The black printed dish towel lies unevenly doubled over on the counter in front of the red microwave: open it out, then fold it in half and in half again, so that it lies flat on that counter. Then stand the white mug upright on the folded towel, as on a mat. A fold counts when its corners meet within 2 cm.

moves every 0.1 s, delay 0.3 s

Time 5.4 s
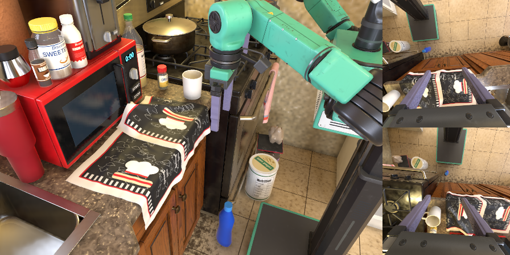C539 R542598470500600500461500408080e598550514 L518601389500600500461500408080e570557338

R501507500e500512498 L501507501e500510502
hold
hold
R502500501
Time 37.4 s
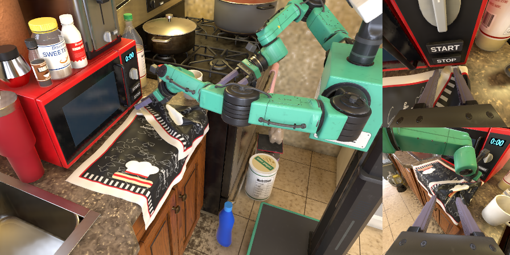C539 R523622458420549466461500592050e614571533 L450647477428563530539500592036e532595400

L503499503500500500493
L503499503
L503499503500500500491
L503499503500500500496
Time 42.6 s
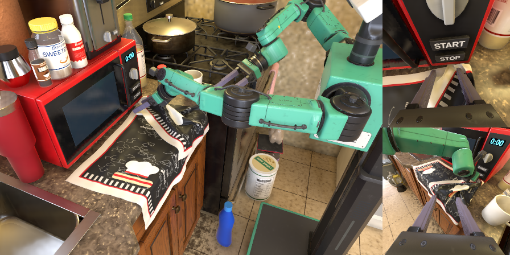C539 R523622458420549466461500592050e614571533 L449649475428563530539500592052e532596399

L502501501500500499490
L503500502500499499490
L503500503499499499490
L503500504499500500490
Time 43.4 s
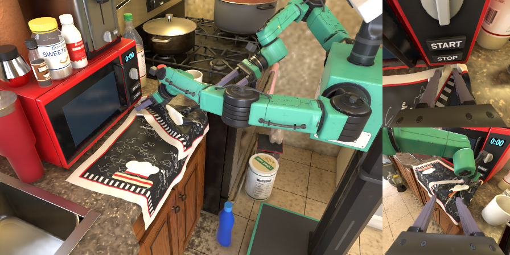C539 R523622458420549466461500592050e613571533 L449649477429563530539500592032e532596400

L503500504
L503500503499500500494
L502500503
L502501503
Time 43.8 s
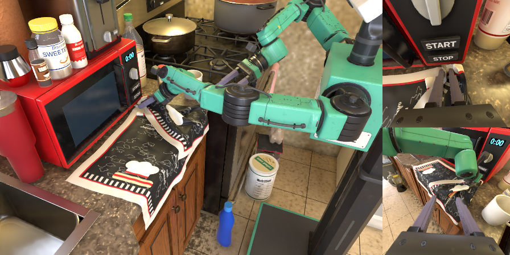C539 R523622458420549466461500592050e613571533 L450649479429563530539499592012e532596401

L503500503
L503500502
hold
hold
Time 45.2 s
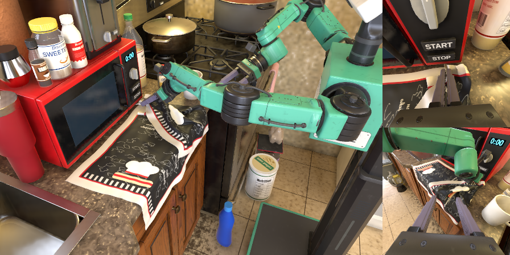C539 R523622458420549466461500592050e614571533 L453646478428562530539500592003e532594398

hold
hold
hold
R501503496 L504489492500501501500e501491491
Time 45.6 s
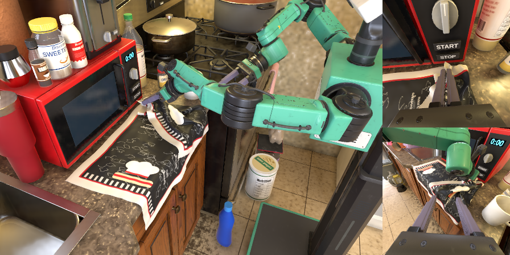C539 R523622458420549466461500592050e614571533 L455642474426559531539500592003e531591391

R500507493501500499500 L507479484501501503500
R499509492 L506476479501500503500
R497509491 L501476477501500503500
R494511487500501500500 L496473475502502504500
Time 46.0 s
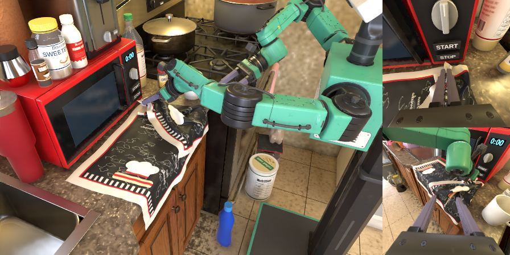C539 R523623457420549466461500592050e611571532 L456639472425558532539500592003e531588387

R490513482500503500500 L493471472502503505500
R485513476500504500500e464506479 L491471470503504505500
R482512472500505500500e461506473 L489472469503505505500
R479511472501506499500e463505470 L487475469502505505500
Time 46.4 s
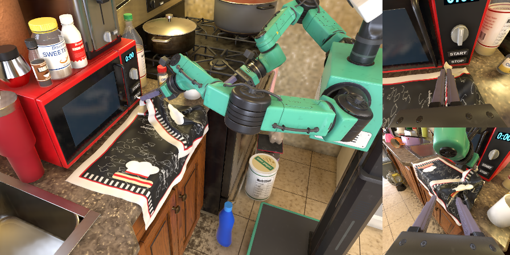C539 R521628453420550467462500593050e602573529 L455628462423553535541500591003e533585374

R476509475501506497500e467504467 L487479471502504504500
R474508477501505495500e472503467 L488484476502502503500
R474507480502504494500e477503468 L491488483501501503500
R476506484502503495500e482505472 L496494492
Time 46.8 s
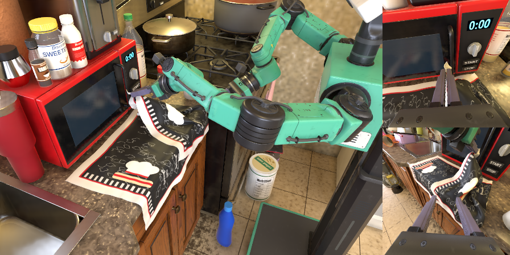C539 R513633442419551473469500595050e590575519 L450618450422546541546500589003e536584364

R479505487501503496505e486506477 L500497498
R481504491500502497500e489507481
R484503493500502498500
R491501497
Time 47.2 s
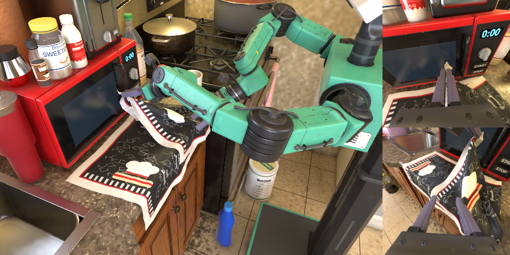C539 R501637433422559480475500597050e579576506 L446614442421543544549500587003e538585359

hold
R501499501
hold
hold
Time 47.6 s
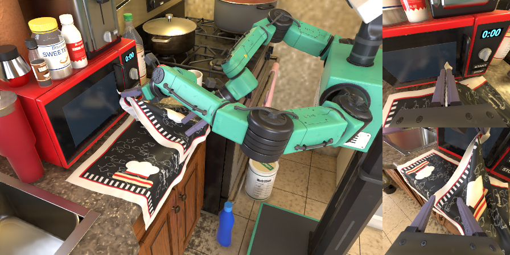C539 R494639430423562482478500598055e576579499 L446613442421543544548500587003e538585359

R501499500
hold
hold
hold
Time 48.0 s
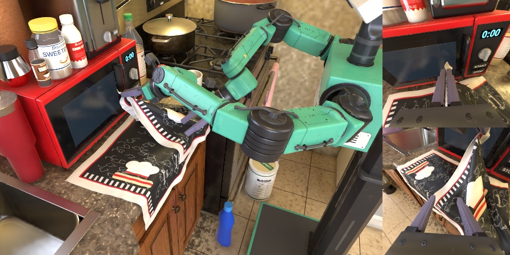C539 R494639430423561482478500597055e576579499 L446613442421543544548500587003e538585359

hold
hold
R502498501 L502499502
hold
R502499501
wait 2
R491506490501502499497
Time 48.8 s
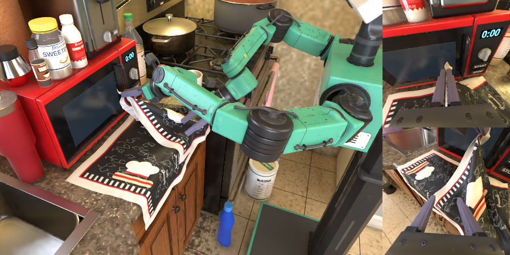C539 R494639430423561482478500597055e576579499 L446614442421543544548500587003e538585359

R481513480502504497500
R480515479501505498500
R485514485500504499500
R490512493
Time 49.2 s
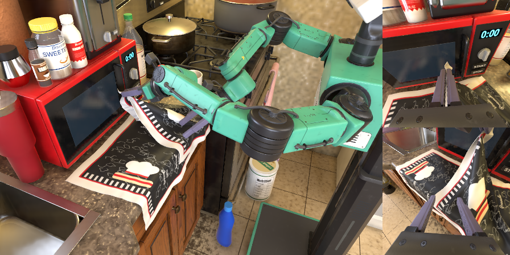C539 R491641427424563484480500598055e574580497 L446613443421543544548500587003e538585359

R493510498
R496508501
R498506500500500501497
R499502500500500501497
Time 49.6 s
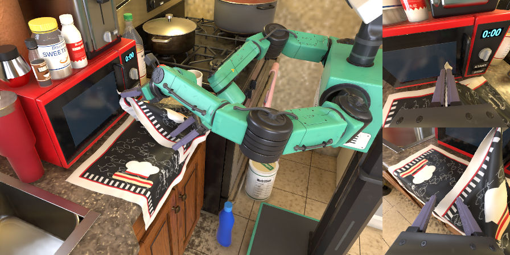C539 R484647422425565488484499599052e571586485 L446614442421543544548500588003e538585359

hold
hold
hold
hold
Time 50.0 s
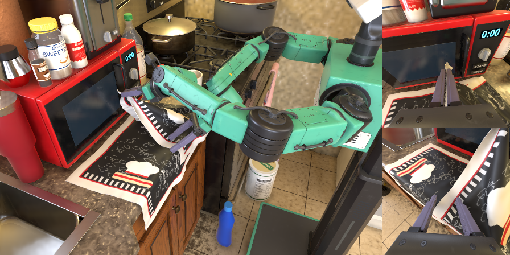C539 R483649421424564488484499599049e570588483 L446614442421543544548500587003e538585359

hold
hold
R501500500
R501501500499500499500
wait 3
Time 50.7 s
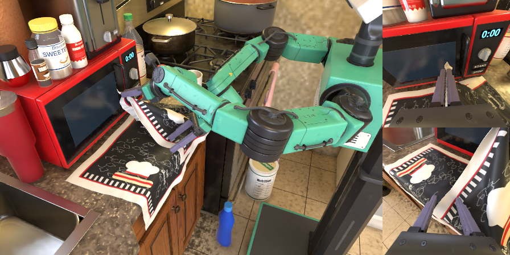C539 R483650421424564488484499599049e570589483 L446614442421543544548500587003e538585359

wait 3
R501500502500500500493
R501500503500500501490
R501500505500500501490
R501500505500500500490
R500500505500500499490
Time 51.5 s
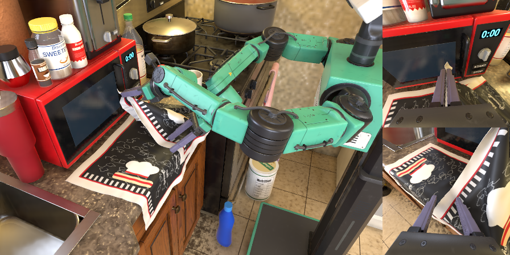C539 R483650422425564488484500599049e570589484 L446613442421543544548500587003e538585359

R501500504499500500490
R501500505
R501500505500500500490
R500500505500500499490
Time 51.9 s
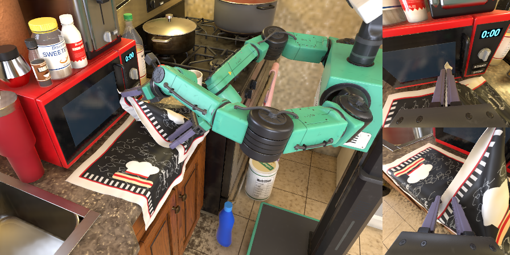C539 R482649424424564488484500599019e570589485 L446613442421543544548500587003e538585359

R500500504500500499497
R501500505
R501500505
R500500504
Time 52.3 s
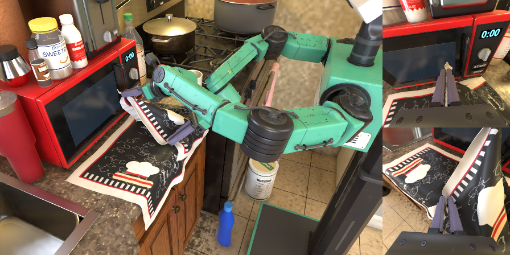C539 R482649425424564488484500599003e570589487 L446613442421543544548500587003e538585359

R500500503
R501500503
hold
hold
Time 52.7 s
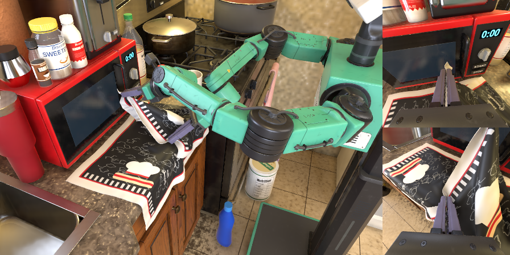C539 R482649427425564488484500599003e571589488 L446613442421543544548500587003e538585359

hold
R503498501500500501500
R505495502
R507489502500500502500
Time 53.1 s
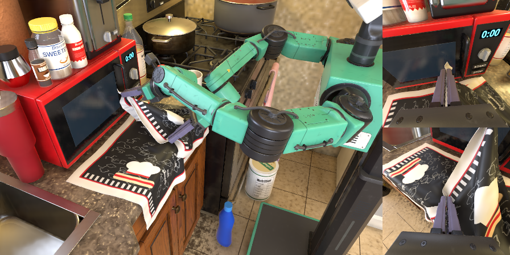C539 R482649427425564488484500599003e571588488 L446613442421543544548500587003e538585359

R510485502500500503500
R513482502499500504500
R513481502499500504500
R509488502500500503500e503490504
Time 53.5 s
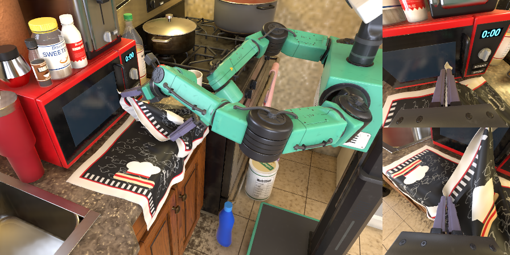C539 R484647428423563488484500599003e571587490 L446614442421543544548500587003e538585359

R504496501
hold
hold
R501499501
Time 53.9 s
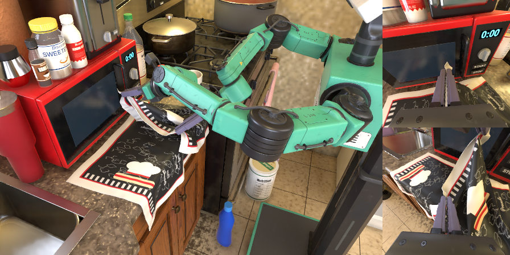C539 R488641428420559487484500599003e573581493 L446613442421543544548500587003e538585359

hold
hold
hold
hold
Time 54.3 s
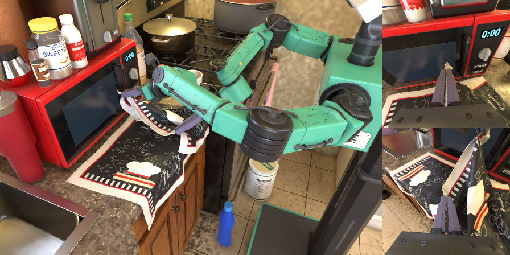C539 R488641428420559487484500599003e573581493 L446614442421543544548500588003e538585359

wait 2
R503496501 L502498501
R508484507499500503500 L504492506501501501500
R513472515498499506500 L506485511502502502500
R516466519498498507500 L508481516502502503500
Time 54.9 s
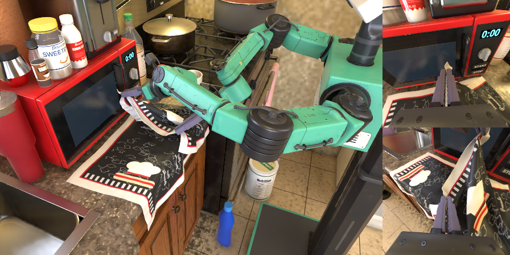C539 R488641428420559487484500599003e573581493 L446614442421543544548500587003e538585359

R516465521499498507500 L509479520502502503500
R514465522499498506500e520483526 L508479522502503503500
R513465523499498506500e523484527 L508478522502503503500
R513464526499498506500e526487528 L509476525502504504500
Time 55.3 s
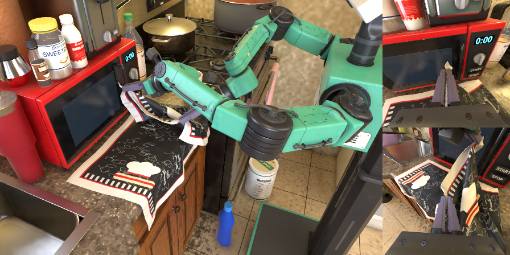C539 R493629434416552484482500598003e579574504 L448607447421539547551499586003e538584361

R514462529499498506500e530490529 L511474529502504504500
R514461531498498506500e533492529 L512473533502504504500e496489519
R515460533498498505500 L514472536503504505500
R515463534499499505500 L515474537503505505500
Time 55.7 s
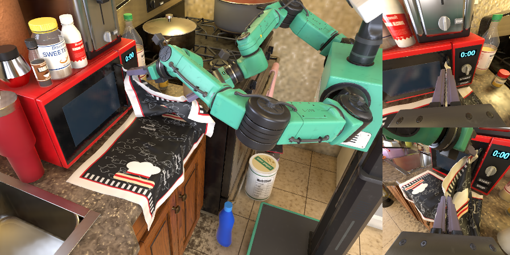C539 R498616443412544481479500598003e588569513 L451599456421535551554499584003e537582364

R515467534499499505500 L514476537503505504500
R515471534499499504500 L514479537503505503500
R515474534499499504500e537509520 L515483537502505503500
R516476534499499504500e536512517 L515485538502505503500
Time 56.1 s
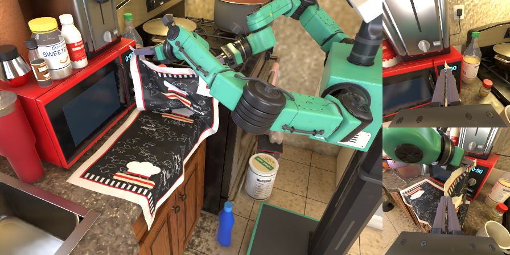C539 R504600457409536478477500597003e603566525 L456588471423528557560500580003e535577373

R516479535499499504500e535517516 L515485539503505503500
R516482535499499504500e534521515 L516488540503505503500
R515485533499499503500e530521511 L515491537502504503500
R510491521499499502500 L510494522
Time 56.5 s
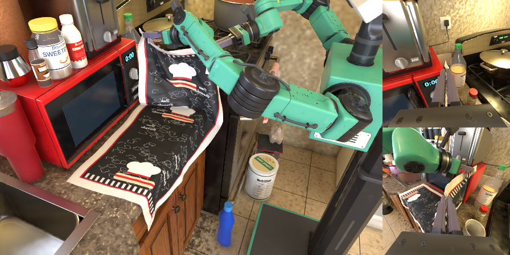C539 R510588472408531477476500597003e619570534 L462581488426523564565500576003e534575383

L504497506
hold
hold
hold
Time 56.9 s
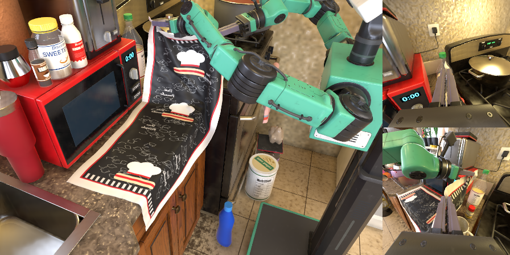C539 R516583485407526475474501597003e632578538 L468577503429519568569500572003e535574394

hold
hold
R501500498
hold
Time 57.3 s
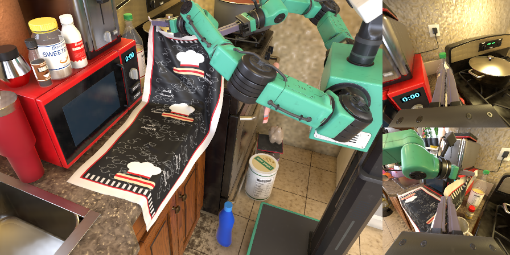C539 R516582485407526475474501597003e632579539 L467577502429519568569500572003e535574394

R501499498 L501499497
hold
hold
hold
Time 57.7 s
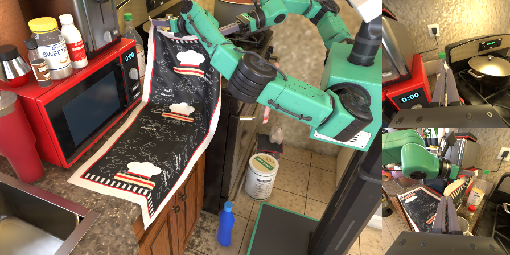C539 R516583485407526475474501597003e632579538 L467577503429519568570500572003e535574394

hold
hold
hold
hold
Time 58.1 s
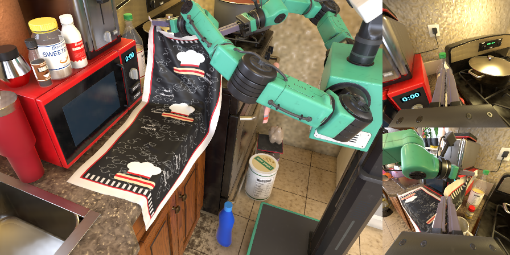C539 R516583485407526475474501597003e632579539 L467577502429519568569500572003e535574394

hold
hold
hold
hold
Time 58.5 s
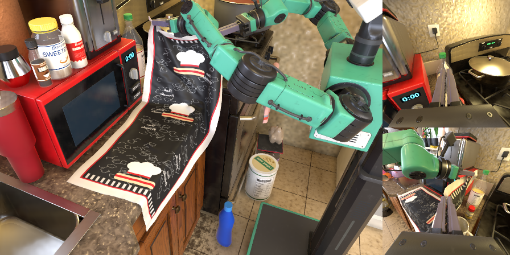C539 R516583485407526475474501597003e632579539 L467577502429519568569500572003e535574394

hold
hold
hold
hold
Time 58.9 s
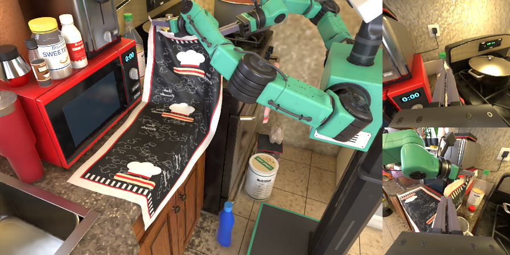C539 R516583485407526475474501597003e632579539 L467577502429519568569500572003e535574394

hold
hold
Re496505501
Re493510502
Re492514503
